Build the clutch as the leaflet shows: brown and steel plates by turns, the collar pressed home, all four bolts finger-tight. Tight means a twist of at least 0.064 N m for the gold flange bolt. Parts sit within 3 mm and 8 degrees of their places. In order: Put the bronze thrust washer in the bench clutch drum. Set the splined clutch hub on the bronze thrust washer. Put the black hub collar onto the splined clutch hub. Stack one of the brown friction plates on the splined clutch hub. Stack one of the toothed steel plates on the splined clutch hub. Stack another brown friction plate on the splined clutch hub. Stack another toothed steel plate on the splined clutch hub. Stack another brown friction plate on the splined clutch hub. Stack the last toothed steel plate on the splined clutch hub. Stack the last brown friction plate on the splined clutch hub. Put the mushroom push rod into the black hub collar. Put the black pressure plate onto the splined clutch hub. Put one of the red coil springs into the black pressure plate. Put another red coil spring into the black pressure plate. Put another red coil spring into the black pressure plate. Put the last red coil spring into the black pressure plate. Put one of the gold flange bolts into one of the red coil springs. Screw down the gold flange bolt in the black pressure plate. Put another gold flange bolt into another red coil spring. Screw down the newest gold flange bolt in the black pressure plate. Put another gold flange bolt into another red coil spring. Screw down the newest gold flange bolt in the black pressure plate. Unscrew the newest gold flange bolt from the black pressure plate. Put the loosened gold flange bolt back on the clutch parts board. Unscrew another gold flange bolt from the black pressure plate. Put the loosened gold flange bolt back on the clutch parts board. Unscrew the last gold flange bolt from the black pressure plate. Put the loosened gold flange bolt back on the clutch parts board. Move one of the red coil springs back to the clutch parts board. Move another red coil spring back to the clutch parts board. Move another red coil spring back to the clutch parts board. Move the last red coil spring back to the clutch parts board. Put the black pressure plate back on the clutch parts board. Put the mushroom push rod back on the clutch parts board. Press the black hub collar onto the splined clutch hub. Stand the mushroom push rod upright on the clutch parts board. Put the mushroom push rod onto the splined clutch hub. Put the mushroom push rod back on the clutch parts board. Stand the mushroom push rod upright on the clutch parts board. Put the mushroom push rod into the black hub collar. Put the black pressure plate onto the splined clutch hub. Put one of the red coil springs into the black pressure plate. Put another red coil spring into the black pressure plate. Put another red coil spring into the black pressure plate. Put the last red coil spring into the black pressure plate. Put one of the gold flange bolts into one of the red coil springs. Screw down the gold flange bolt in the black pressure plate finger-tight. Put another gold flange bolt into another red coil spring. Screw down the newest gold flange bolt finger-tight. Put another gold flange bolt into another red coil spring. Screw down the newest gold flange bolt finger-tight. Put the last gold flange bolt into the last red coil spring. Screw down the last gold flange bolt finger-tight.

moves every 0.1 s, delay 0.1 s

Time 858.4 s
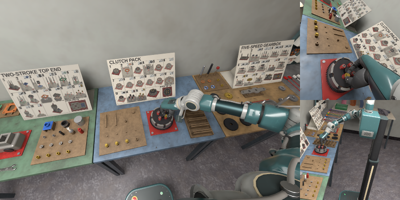C553 R526656340500600500424500565001t514535624i516557626m507545563r490542557l478541551e608584280 E489553

R498500499500544500500e488545478
R499500499501550500500
R499500499501555500500
R498500499501557500500t505513496
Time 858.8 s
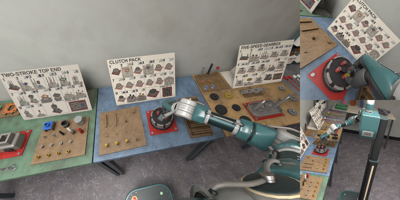C553 R526656341500600500481500598001t513535624i516557626m507545563r490543556l478542550e600603274 E489553

R498500499500557499500e450543506
R498500499500557499500
R498500499500553499500
R498500498499533499500
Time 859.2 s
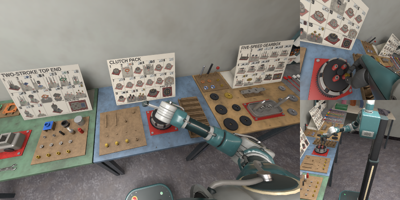C553 R526657341499600501560500580001t514535624i516557626m507545563r490543556l478542550e578620277 E489553

R498500498499512499500
hold
hold
R499500498499497499500t504509497i501492497
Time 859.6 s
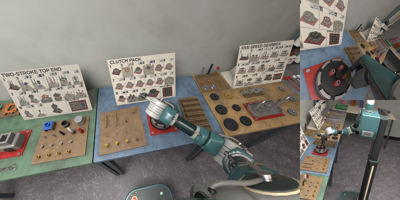C553 R526657340500600501575500566001t514535624i516557626m507545563r490543556l478542550e575621277 E489553

R499500498499491500500t501503499i500497499
R500499499500474500500t500499500i500501500e530485497
R500499499500457500500t499498500i500501500
R500499499499449500500t500498500i500501500
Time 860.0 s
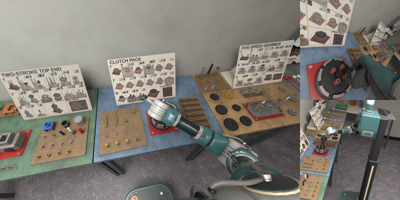C553 R527656340501600500554500584003t514534624i516559626m507545563r490543556l478542550e586615275 E489553

R499498498499447500500t500498500i500502500e550459495
R499499498500446500500t500496500i500505500m500500502r500499501l500499501
R499499499500447500500t500497500i499505499r500500503l501497503
R499499499500452501500i499503500m500499507r500499504l500499504
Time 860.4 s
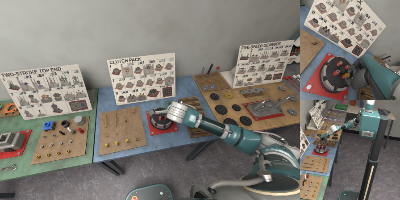C553 R526656340501600499479501598009t514530624i516562626m507545564r490543557l478541551e604599274 E489553

R499500499499456501500t501500500m500499504r500497505l500499503e518463510
R500500499499459501500m500498505r500498506l501499505
R500499500500463501500m500499504l501499504
R500499500500465500500r500501503l501500504
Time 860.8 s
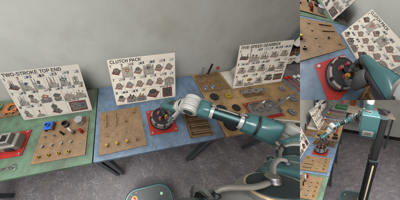C553 R526657340501600499425501566010t515529624i515565626m507543570r490540563l479539557e608586279 E489553

R500499500500464500500r500500502
R499499500500462501500m499501502
R498499499499461501500
R498499499499456500500
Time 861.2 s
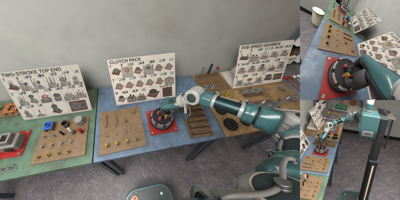C553 R526657340501600500403501524009t515529624i515565626m507543572r490540566l479539559e606585283 E489553

R498500499500450500500m500500501
R498500498500447500500
R499500498499447499500
R499500498499462499500e472501524
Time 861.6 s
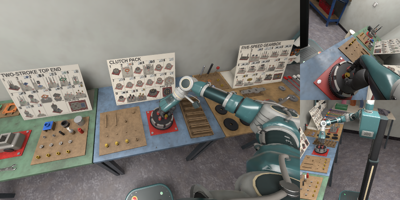C553 R526657340500600500415500447010t515529624i515565626m506543574r490540566l479539559e592590297 E489553

hold
R501500498500497499500
R501500498
hold
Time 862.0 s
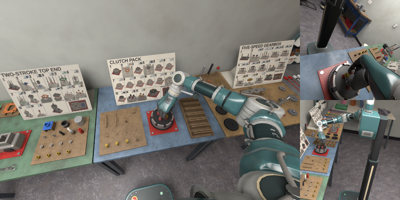C553 R526657340500600500430500428010t515529624i515565626m506543574r490540566l479539559e589589299 E489553

hold
R499499500
R500499500500499500500
hold
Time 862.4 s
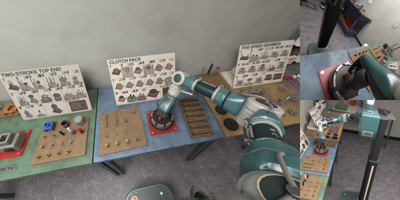C553 R526657340500600500430500429010t515529624i515565626m506543574r490540566l479539559e589589299 E489553

hold
R499499498t500503500i501495500
Rt500505500i501493500
Rt500505500i501493500
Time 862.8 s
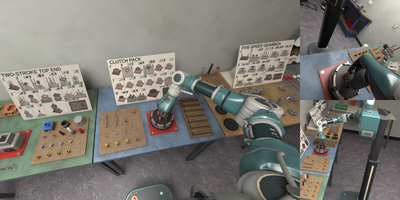C553 R526656340500600499431500428005t515532625i516561626m506543574r490540566l479539559e589589300 E489553

Rt500505500i501493500
Rt500505500i500498499
Rt500504499i501493498
Rt501508497i502489496m500500497r500500497l500500498
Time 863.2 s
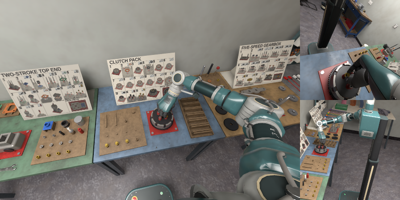C553 R526656340500600499431500428001t515535625i516558626m506543574r490540566l479539559e589589300 E489553

Rt501508497
Rt501510497i502488496m500500497r500500497l501500497
Rm500500497r500500497
Rm500500497r500500497l501501498
Rm500500497r500500497l500500498
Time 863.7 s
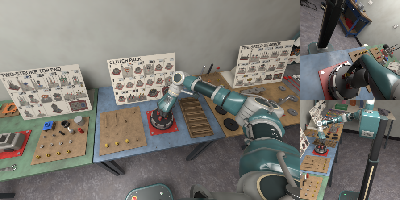C553 R526656340500600499431500428000t515535624i517557626m506543570r490540562l479539556e589589300 E489553

hold
Rm500500497r500501497l500500498
hold
R500500499501501500500t501511497i501486496m500500497r500501498l500501498
R500500499501507500500t502517494i503481493m500501498r500501498
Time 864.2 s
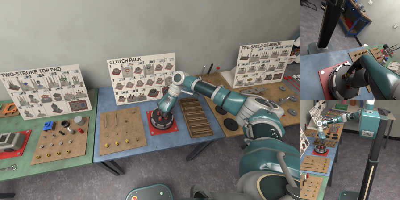C553 R526656340500600499431500428000t515535624i516557626m506543566r490541558l479540553e589589300 E489553

R499500499501514500500t502518493i503480492m500501498l500501499
R499500500500517500500t502519493i503480492r499501499l500501499
R500500500500518500500m500501499r499501499
R500500500500518500500
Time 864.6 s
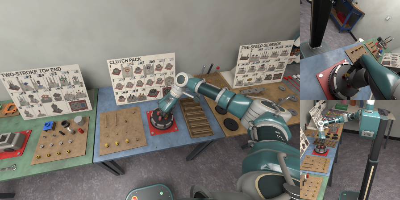C553 R526656340500600500416500446000t514535624i516556626m506545563r490542556l478541551e593589296 E489553

R499500500501517500500
R499500499501517500500
R500500499501518500500t504519493r500501500
R499500500500518500500
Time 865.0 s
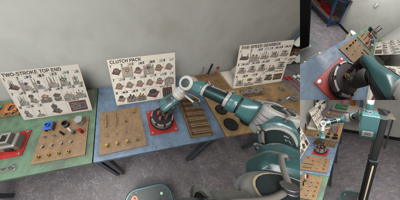C553 R526656340500600500406500466000t513535624i517556626m506545563r490542556l478541551e597589292 E489553

R499500500500516500500t506519494e510494492
R499500500501510500500
R500500500501504500500
hold
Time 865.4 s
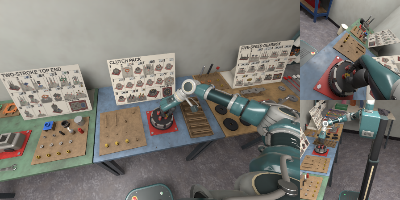C553 R526657341500600500401500485000t513535624i517556626m506545563r490543556l478541551e601587289 E489553

Rt507519493
R499500499500501500500
R499500499500506500500
R499500499501511500500
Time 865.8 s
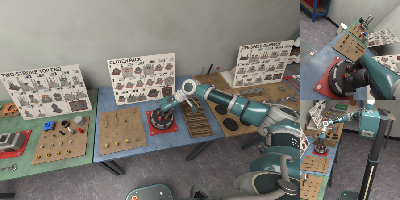C553 R526657340500600500401500488001t513535624i517556626m506545563r490543556l478541551e602587288 E489553

R500500499501513500500t508519493
R499500499500513500500
R499500499500508500500
hold
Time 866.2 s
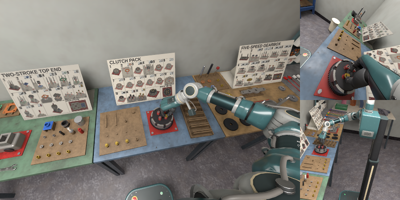C553 R526657341500600500400500504001t513535624i517556626m506545563r490543556l478541551e604586286 E489553

Rt510520493i502482493
hold
R499500499500501499500
R499500499500505499500
R499499499500507500500
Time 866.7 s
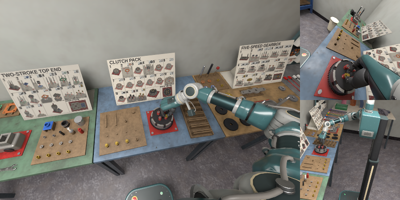C553 R526657341500600500400500508001t514535625i518556626m506545563r490543556l478541551e604586286 E489553

R500499498500505500500
hold
R499500499501501500500t511520493i501481492
hold
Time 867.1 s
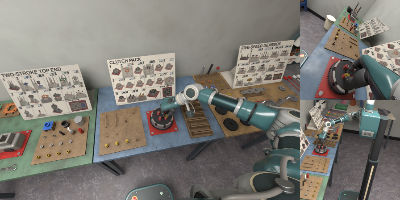C553 R526657340500600500401500512001t514535625i519556626m506545563r490543556l478541551e605586285 E489553

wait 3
R500500499
hold
hold
Rt505510497i500490496
R500499499t499500500i500499500
Rt500499500i500501500
R500497499t501498500i500501500
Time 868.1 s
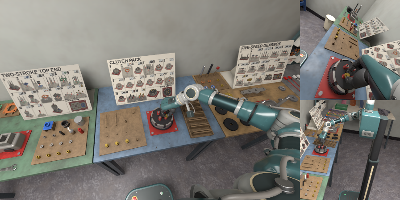C553 R526656340500600500401500512003t513534625i519558627m506545563r490543556l478541551e605586285 E489553

R500494499t501498500i500502500
R499491499t501497500
R499493499t501495500i499507499m500499504r500498503l500499502
Rt501497500i497506499m500499506r500497504l501498505
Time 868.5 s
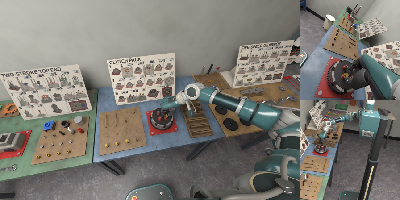C553 R526654340500600501401500513008t514530625i518561627m506545564r490542557l478541552e606585284 E489553

Rt501499500i497504499m500500506r500498507
Rm500500506
Ri499499500m500499505r500500504l500500502
Rl500500502
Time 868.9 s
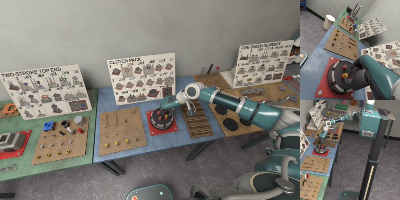C553 R526654340500600500401500513010t515529625i516565626m506544572r490540564l479539557e606585284 E489553

R499499498m500500502r500500502
Rl500500502
R499499499r500500501
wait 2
R483492490500497500500t500498500i500502500l501500500
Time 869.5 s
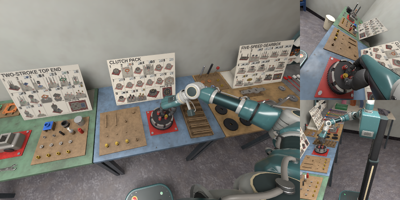C553 R526654340500600500401500513010t515529625i515564626m506544574r490540566l478539559e606585284 E489553

R467487480500494499500
R456493474500493499500
R453502473500493500500
R452507473500493500500e478515515
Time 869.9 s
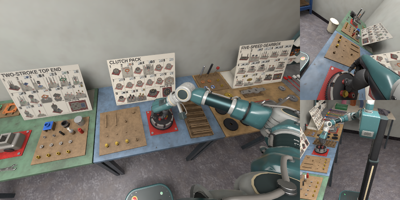C553 R510651331501600500400501503013t515527625i515566626m506544574r490540566l479539559e600589289 E489553

R452507473500493500500
R452507472500493500500
R452507472500493500500
R453507472500493500500
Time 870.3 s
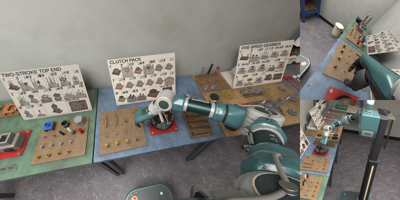C553 R489655320501600500400501492013t515527625i515566626m506544574r490540566l479539559e588596296 E489553

R454509473500493501500
R460514477500493501500
R469517481500494500500
R483512489
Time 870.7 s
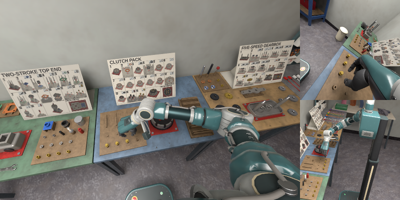C553 R474659312500600500401500483013t515527625i515566626m506544574r490540566l479539559e577602299 E489553

hold
hold
hold
hold
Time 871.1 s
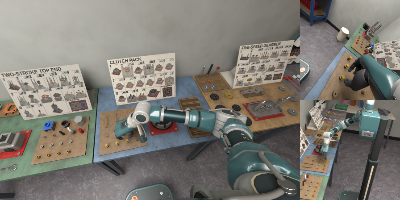C553 R471662310500600500402500482013t515527625i515566626m506544574r490540566l479539559e573605299 E489553

hold
R498512499
R499524499501501500500
R499525499
R500517499500501500500
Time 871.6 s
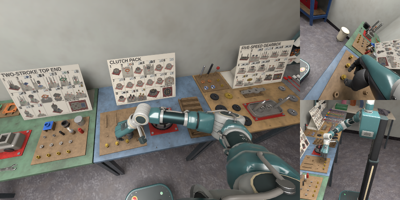C553 R471668310501600500402501483013t515527625i515566626m506544574r490540566l479539559e572608297 E489553

R499509499
hold
hold
hold
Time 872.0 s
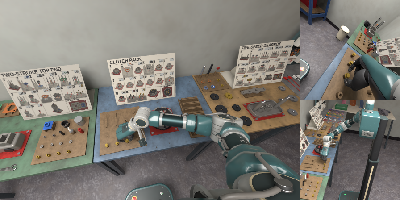C553 R471671310500600500401500483013t515527625i515566626m506544574r490540566l479539559e571608297 E489553

Rt500507500i500493500
hold
Rt500506500i500492500
Rt500506500i501492500
Rt500504500i501492500
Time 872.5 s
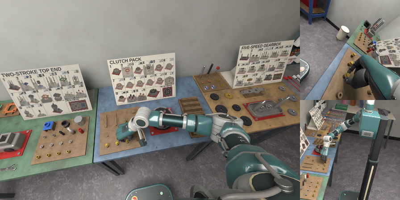C553 R471671310500600500401500483003t515533625i516559626m506544574r490540566l479539559e571608297 E489553

Rt500504499i501494498
Rt501508497i502492497m500500497r500500497l500500498
R500500499i501493497
R500494499t501511497i501490497m500500497r500500497l500500497
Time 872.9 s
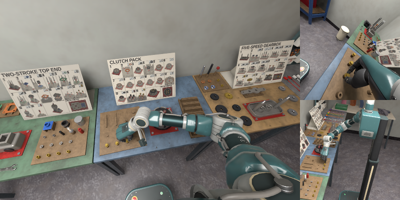C553 R471671310500600500401500483001t515534625i516557626m506544572r490540564l479539558e571608297 E489553

R501484500501499500500m500500497r500500497e505491506
R508476506501494500500m500500497l501501498
R519472515500487500500i502489497m500500497r500500497l501501498
R529473524499480500500
